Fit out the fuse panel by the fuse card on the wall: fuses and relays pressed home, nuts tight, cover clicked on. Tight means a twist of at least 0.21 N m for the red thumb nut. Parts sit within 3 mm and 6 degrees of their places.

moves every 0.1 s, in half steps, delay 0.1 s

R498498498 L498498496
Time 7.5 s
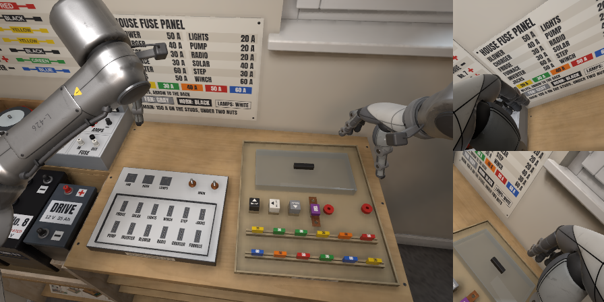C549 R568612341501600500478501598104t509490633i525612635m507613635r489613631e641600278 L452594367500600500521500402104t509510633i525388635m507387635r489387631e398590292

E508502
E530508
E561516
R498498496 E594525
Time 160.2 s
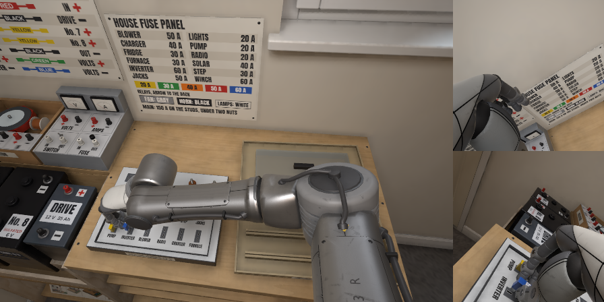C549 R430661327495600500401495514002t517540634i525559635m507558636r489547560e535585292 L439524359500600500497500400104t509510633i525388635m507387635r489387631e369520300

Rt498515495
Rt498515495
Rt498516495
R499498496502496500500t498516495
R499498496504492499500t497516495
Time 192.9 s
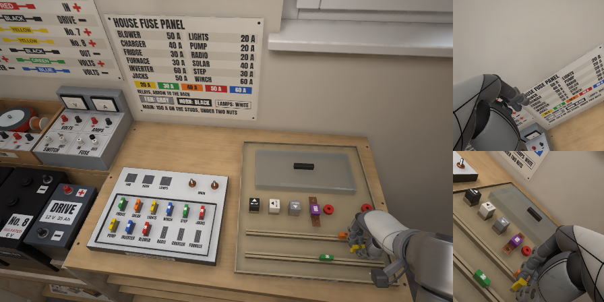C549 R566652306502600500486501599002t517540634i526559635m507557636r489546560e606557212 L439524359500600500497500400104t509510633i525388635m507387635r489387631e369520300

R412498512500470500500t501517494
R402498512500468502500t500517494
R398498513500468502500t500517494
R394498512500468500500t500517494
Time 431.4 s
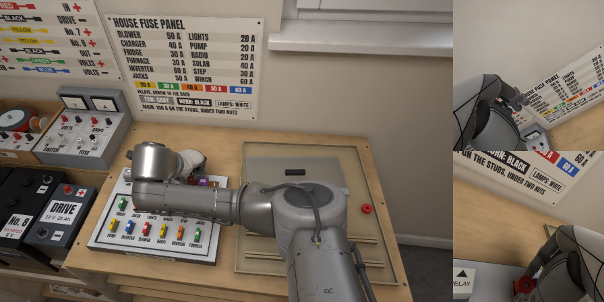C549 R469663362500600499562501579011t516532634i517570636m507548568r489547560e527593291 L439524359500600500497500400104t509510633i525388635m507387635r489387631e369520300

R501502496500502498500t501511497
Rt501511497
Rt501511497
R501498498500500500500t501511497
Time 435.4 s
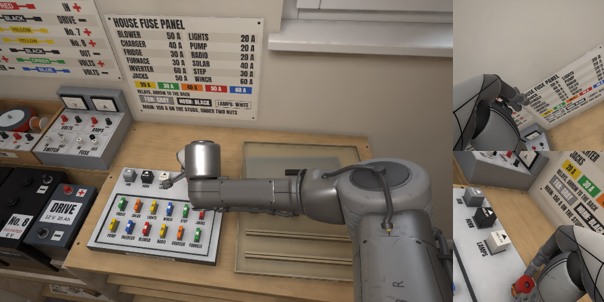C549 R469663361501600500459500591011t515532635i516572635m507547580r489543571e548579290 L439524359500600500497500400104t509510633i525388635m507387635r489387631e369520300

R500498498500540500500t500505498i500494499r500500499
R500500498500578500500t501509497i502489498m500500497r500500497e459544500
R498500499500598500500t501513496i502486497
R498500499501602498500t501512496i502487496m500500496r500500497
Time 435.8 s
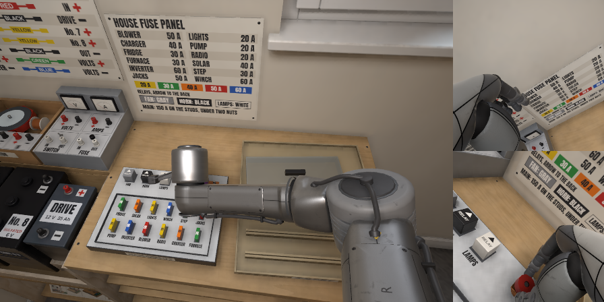C549 R469663361500600499495501600009t516533634i517571636m507547578r489543569e545584289 L439524359500600500497500400104t509510633i525388635m507387635r489387631e369520300

R499502496500602498500t501513496i501487496m500500497r500500497e405542509
R499502496500596498500t501510497i501491497
R499502496501562496500t500503500i500497500m500500501r500500501
Rt500499500i500500501m500500502
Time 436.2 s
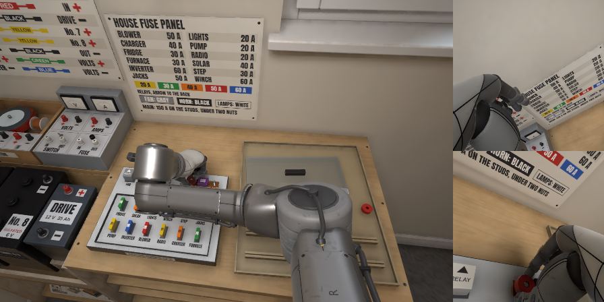C549 R469664362499600499560501580009t516533634i517570635m507547575r489543566e529593290 L439524359500600500497500400104t509510633i525388635m507387635r489387631e369520300

R501502496500504498500i500501500
Rt500499500
Rt500499500i501500499
Rt499497500i500502500
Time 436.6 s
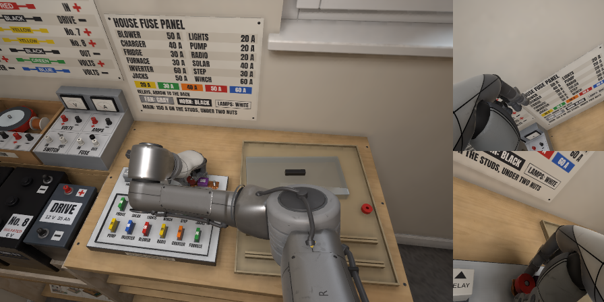C549 R469664362500600499564501577012t515531634i517572635m507547577r489544568e525594290 L439524359500600500497500400104t509510633i525388635m507387635r489387631e369520300

Rt499496500i500504500
hold
Rt500498500i500501500m500500501r500500501
R501496498500494500500t500499500m500500502r500500502
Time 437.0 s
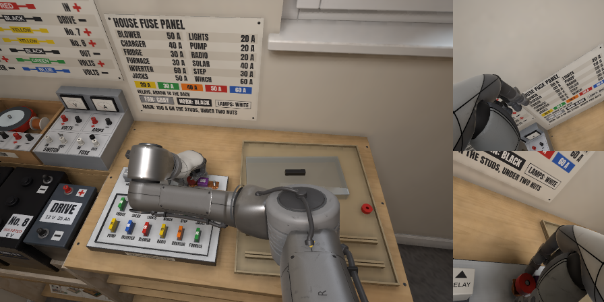C549 R469664362501600499563500577017t515528634i517576635m507547577r489544568e525594290 L439524359500600500497500400104t509510633i525388635m507387635r489387631e369520300

R501496498500458500500i499499500m500500503r500500503e538484503
R500496498500420500500
R503494497500402502500e583462495
R503494497500400502500m499500501
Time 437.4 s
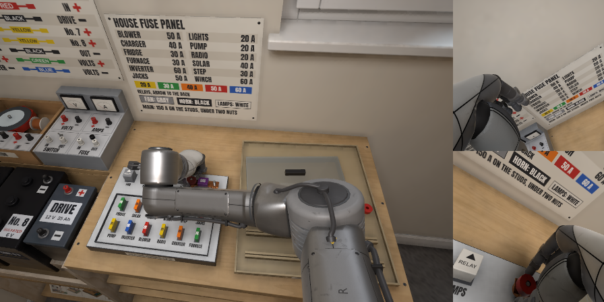C549 R469664361502600499530500595018t515527634i516575635m507547580r489543571e533591290 L439524359500600500497500400104t509510633i525388635m507387635r489387631e369520300

R501494498500398502500e565452498
R500496498499404502500
R502494500499440504500
R502494500501478504500
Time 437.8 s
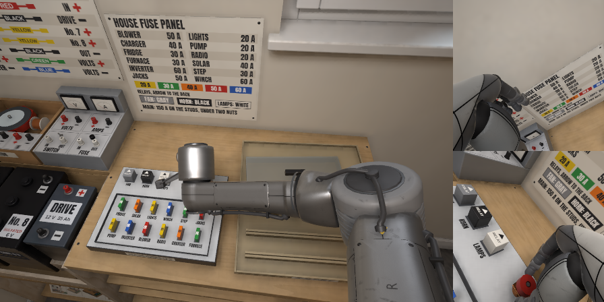C549 R469663361503600500463501593017t515527634i516575635m506547580r489543571e546581290 L439524359500600500497500400104t509510633i525388635m507387635r489387631e369520300

hold
Rt500502500i500498500
Rt501505500i500495500
hold
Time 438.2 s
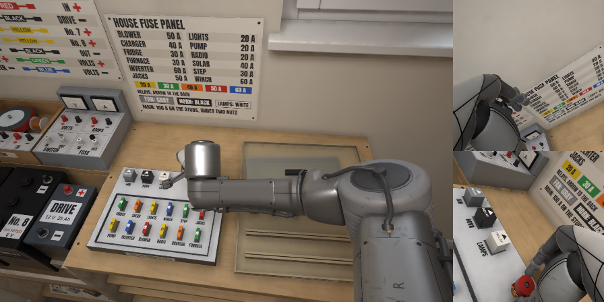C549 R469663361501600500459500591016t515528634i516574635m506547580r489543571e548580290 L439524359500600500497500400104t509510633i525388635m507387635r489387631e369520300

Rt501505500i500495500
Rt501504500i500500499
Rt500503499i500495499m500500499
Rt500508497i501490497m500500497r500500497
Rt501512496i502485496
R500498498500506500500t501511497m500500496r500500497
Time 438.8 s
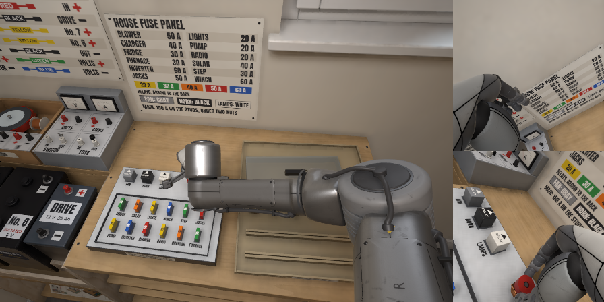C549 R469663361501600500459500591010t516532634i516571635m507547578r489544570e548580289 L439524359500600500497500400104t509510633i525388635m507387635r489387631e369520300

R499500496500540500500t501511497i502487497m500500497r500500497e480522501
R499500496500578500500t501511497m500500497r500500497
R499500496500598500500t500511497m500500497r500500497
R499502496500602498500t500511497m500500497r500501497e417548507
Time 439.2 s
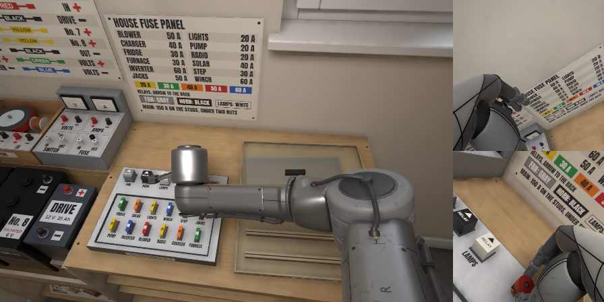C549 R469663361500600500495501600010t516533634i517571635m507547575r489544566e545584289 L439524359500600500497500400104t509510633i525388635m507387635r489387631e369520300

R497502497500602498500t500511497m500500497r500501497
R499504496499594496500t501508498i501491498r500500498e401534508
R499502494499560496500t500503499i500497499m500500501r500499501
R499502496501524496500t500499500i500501500r500499502
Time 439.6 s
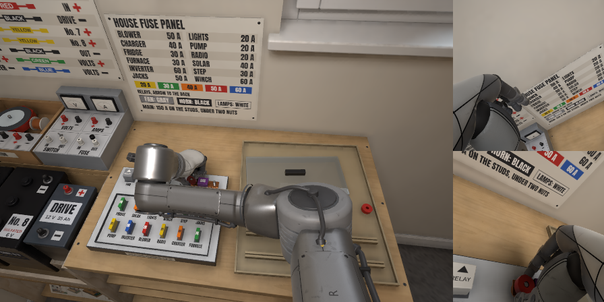C549 R469664362500600499560501580010t516533634i517571635m507547571r489544563e529593290 L439524359500600500497500400104t509510633i525388635m507387635r489387631e369520300

R501502496
Rt500499500i500501500
R501498496500500500500t500499500
Rt500497500i500502500
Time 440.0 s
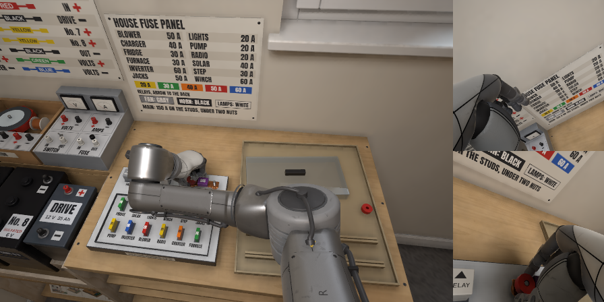C549 R469664362501600499563500577012t515531634i517573635m507547573r489543565e525594290 L439524359500600500497500400104t509510633i525388635m507387635r489387631e369520300

R500498498t500498500
R500498498500494500500
R500498500500458500500t500499500m500500502r500500502
R502496500500422500500t500499500m500500503r500500503e572470498
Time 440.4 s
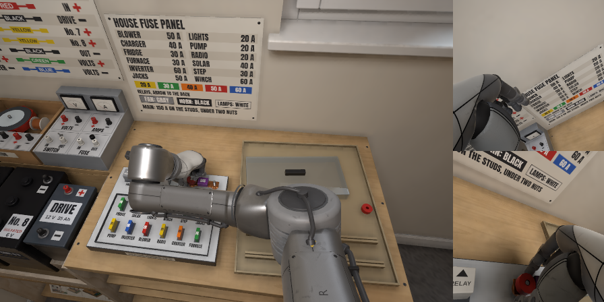C549 R469664362501600499559500580015t515529634i517574635m507547573r489543565e525594290 L439524359500600500497500400104t509510633i525388635m507387635r489387631e369520300

R504494499500402500500m500500503r500500503
R503494497499398502500t500498500m500500502r500500503e579456494
R501496496499398502500m500500502r500500503
R501494498501404504500m500500502r500500503e549448500
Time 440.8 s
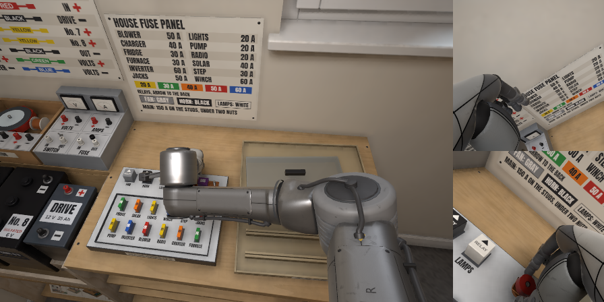C549 R469664361503600499494501600017t515528634i517575635m507547576r489543569e541587290 L439524359500600500497500400104t509510633i525388635m507387635r489387631e369520300

R501494498501438504500i499500500m500500502
Rm500500502
Rm500500502
Ri500498500
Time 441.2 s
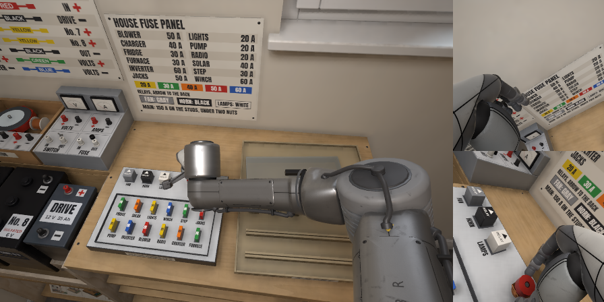C549 R469663361502600500459500591017t515527634i516575635m507546579r489543571e548579290 L439524359500600500497500400104t509510633i525388635m507387635r489387631e369520300

Rt500503501i500495500
hold
Rt501504501i500497500
Rt501505500i500500499
Rt501506500
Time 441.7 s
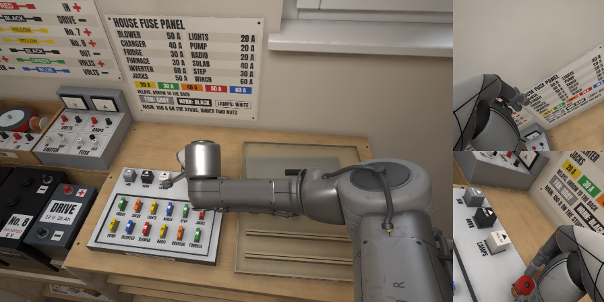C549 R469663361501600500459500591013t515530635i516573636m507546580r489543571e548579290 L439524359500600500497500400104t509510633i525388635m507387635r489387631e369520300

R500498498500506500500t500502499i500497499
R500500498500540500500t501506498i501491499m500500499r500500499
R498502499500578500500t501510496i502486497m500500497r500500497e458550498
R497502497500598500500t501514496i502485496m500500496
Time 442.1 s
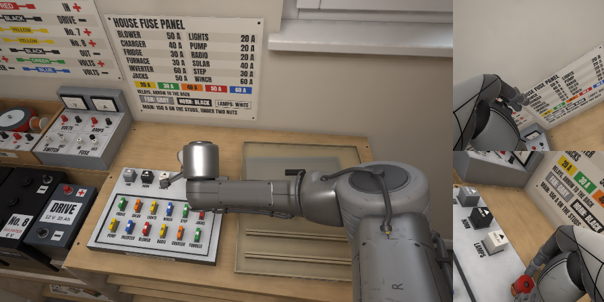C549 R469663361501600500469501595012t515531634i516572635m507547580r489543571e547582289 L439524359500600500497500400104t509510633i525388635m507387635r489387631e369520300

R498500499501602498500t501513497r500500497e418546508
R497500497501602498500t501513497m500500497r500500497
R497502497500596498500t501510498i501491498
R499502494499562496500t500504499i500497500m500500501r500500501e427520506
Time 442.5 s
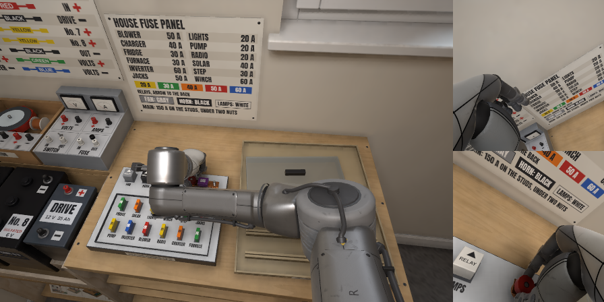C549 R469664362500600499540501592010t516532634i517570635m507547576r489543567e533592290 L439524359500600500497500400104t509510633i525388635m507387635r489387631e369520300

Rt500500499i500501500
Rt500499500
Rt500498500i500500499
R500498498500500500500i500501500
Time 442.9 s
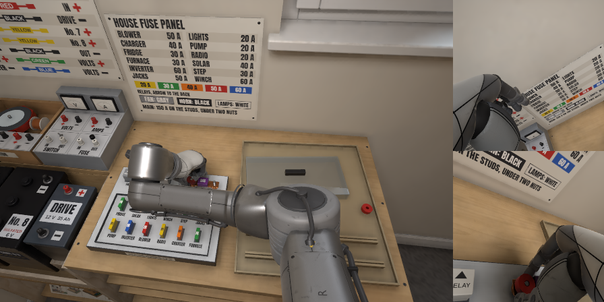C549 R469664362501600499563501577011t516532634i517572635m507547576r489543568e525594290 L439524359500600500497500400104t509510633i525388635m507387635r489387631e369520300

Rt499498500
Ri500501500
R501498498500494500500
R501498498500460500500
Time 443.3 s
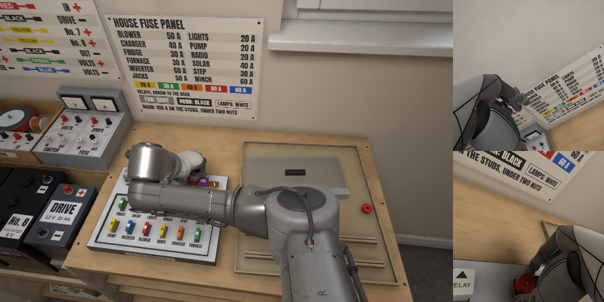C549 R469664362501600499563501577014t515530634i517574635m507547576r489543568e525594290 L439524359500600500497500400104t509510633i525388635m507387635r489387631e369520300

R501496498500422500500e571472496
R503494497500402502500t500499500
R503494497500398502500e581456494
R501496498500398502500t500498500m500500501r500500502
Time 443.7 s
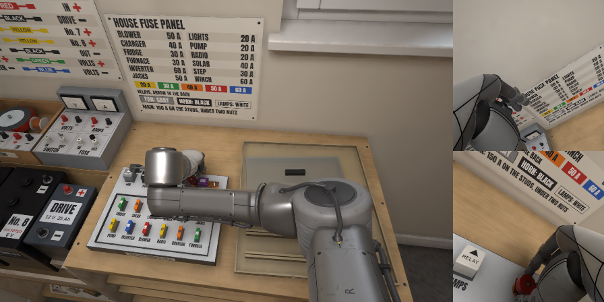C549 R469664362502600499522501598015t515529634i517574635m507547576r489543568e537589290 L439524359500600500497500400104t509510633i525388635m507387635r489387631e369520300

R500494498500404502500m500500502
R500492498501438504500m500500502r500500503
Rt500499500m500500502
Rr500500501
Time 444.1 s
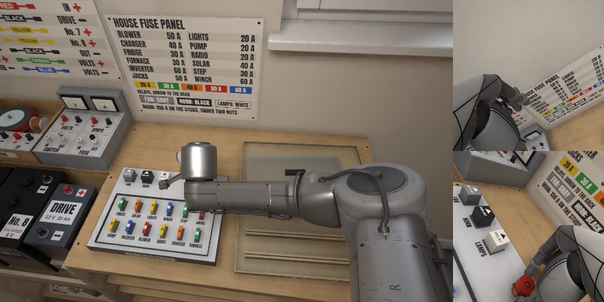C549 R469663361502600501460500592016t515528634i517574635m507547578r489543570e548581289 L439524359500600500497500400104t509510633i525388635m507387635r489387631e369520300

Rt500501500i499500500m500500502
Rt501504500i500497500
hold
Rt501504500i500496500
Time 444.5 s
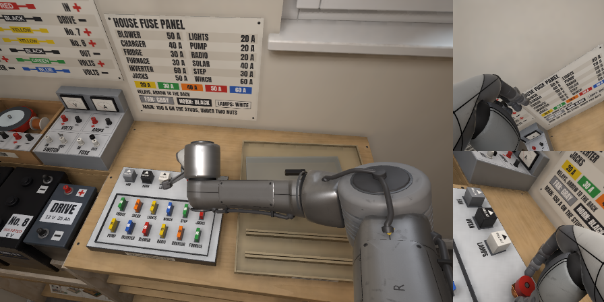C549 R469663361501600501459500591015t515528634i516574635m507546580r489543571e548581289 L439524359500600500497500400104t509510633i525388635m507387635r489387631e369520300

Rt501503500i500501500
Rt500501500i500498500
Rt500505499i500494499m500501498r500500498
Rt500509497i501489497m500500496r500500497
R500500498500506500500t500510497i501489497r500500497
R500500498498540500500t501511497i502488497m500500497r500500497e478520503
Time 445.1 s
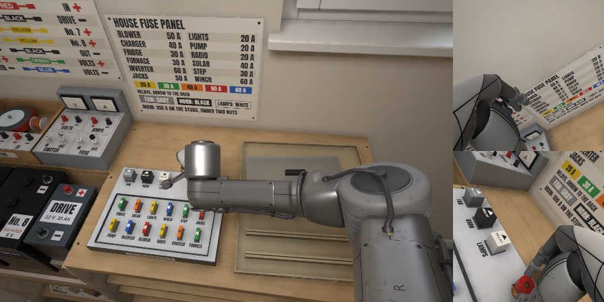C549 R469663361501600501459500591011t516532634i517571635m507547578r489543569e548581289 L439524359500600500497500400104t509510633i525388635m507387635r489387631e369520300

R500500498500578500500t500511497m500500497r500500497
R500500498500598498500t500512497m500500497r500500497e437550504
R500502498500602498500t501512497i501488497m500500497r500500497
R499504496500602498500t501512497m500500497r500501497e405540508
